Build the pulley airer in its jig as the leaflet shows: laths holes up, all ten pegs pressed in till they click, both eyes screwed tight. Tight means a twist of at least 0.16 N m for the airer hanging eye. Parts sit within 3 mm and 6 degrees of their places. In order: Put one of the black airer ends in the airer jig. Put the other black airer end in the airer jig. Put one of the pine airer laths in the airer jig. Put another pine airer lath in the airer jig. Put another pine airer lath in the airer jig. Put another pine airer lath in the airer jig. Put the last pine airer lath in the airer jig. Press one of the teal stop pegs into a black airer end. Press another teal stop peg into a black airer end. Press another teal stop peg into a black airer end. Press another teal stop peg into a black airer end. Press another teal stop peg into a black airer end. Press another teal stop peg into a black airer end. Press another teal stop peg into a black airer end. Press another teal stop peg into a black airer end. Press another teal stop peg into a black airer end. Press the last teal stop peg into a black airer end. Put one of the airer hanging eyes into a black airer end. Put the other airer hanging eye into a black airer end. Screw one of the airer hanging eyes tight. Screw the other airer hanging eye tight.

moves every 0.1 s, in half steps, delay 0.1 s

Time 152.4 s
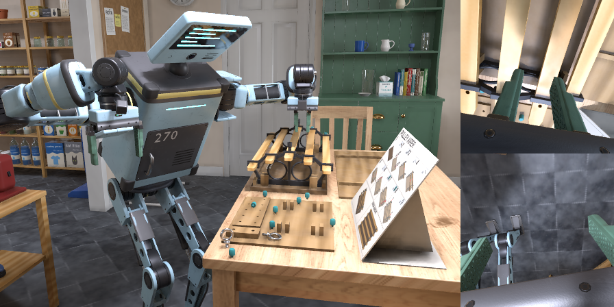C514 R426565502500600500424500435110e354533514 L564574627500600500597500477031e569542700

L449512382e540512368
L447514380e529504372
L451518386e515498376
L449524387e506492383
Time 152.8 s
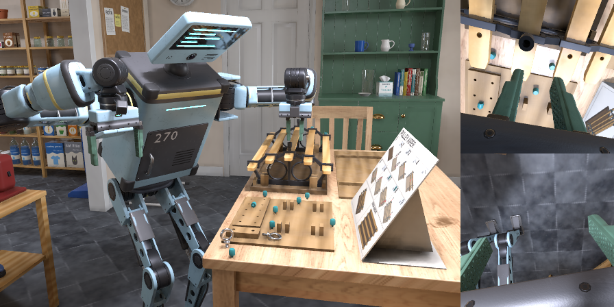C514 R426565502500600500424500435110e354534514 L553577601500600501597500477031e576543671

L449528387e496488385
L452532387e488496389
L455542390
L457554397
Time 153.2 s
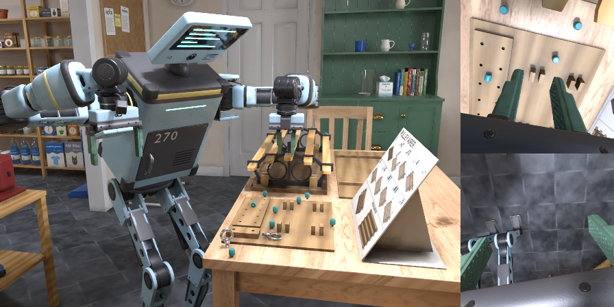C514 R426565502500600500424500435110e354533514 L542584577500600501597500477031e573543645

L459570407
L463584418
L473596437
L484598460e479544472
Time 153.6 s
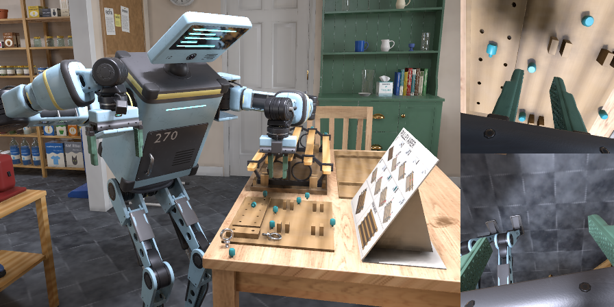C514 R426565502500600500424500435110e354533514 L534602559500600501597500477031e566552628

L496582480e488532487
L500560494
L502532501
L502512501
